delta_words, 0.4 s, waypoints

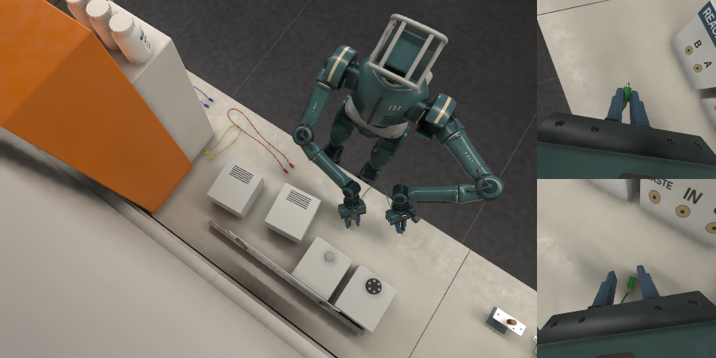R 296 1659 282, 12 82 -56, -98 0 -21, 36. L 488 1597 249, 19 82 -53, -94 0 -35, 13. Base. Camera 1711, -5 96 29, 100 5 0

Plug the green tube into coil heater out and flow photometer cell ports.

R left 4 down 1 away 14 cw 29 L close 13 B500500500
